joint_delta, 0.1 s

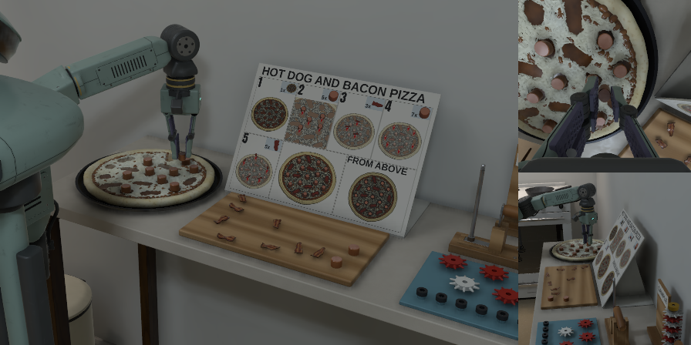R joints -44 106 78 77 76 105 119, 797 38 83, 0 -1 -100, 42 -91 1, 16. Torso joints 563. Camera -501 -775 711, 82 39 -41, 44 -90 3

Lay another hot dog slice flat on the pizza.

R484496510437521505583498
